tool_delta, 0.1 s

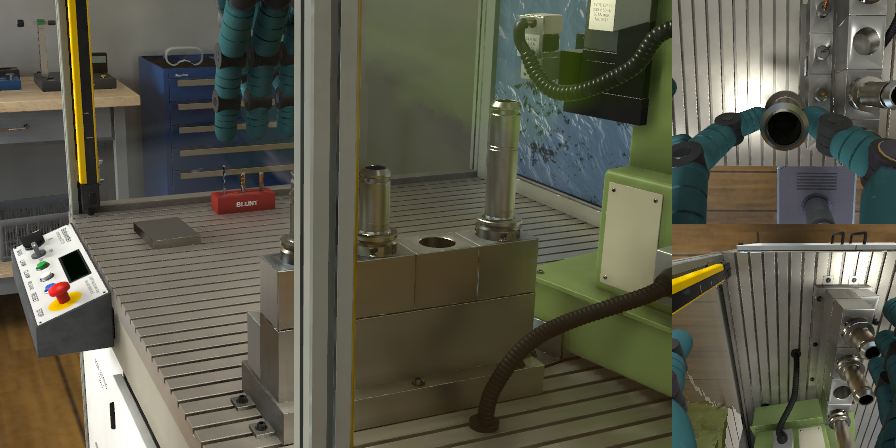R -42 191 966, 0 100 0, -39 0 92, 202, tips 0 -119 232, 37 116 235, 0 116 235, -37 116 235. L -32 233 1302, 34 93 15, 39 0 -92, 33, tips 0 33 231, 37 -124 232, 0 -28 233, -37 -124 232. Camera 602, 0 28 96, 100 -1 0

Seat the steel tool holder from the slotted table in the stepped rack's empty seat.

R500500500500500500500 L507505496500501500485t500479492i500500500m500531487r500500500
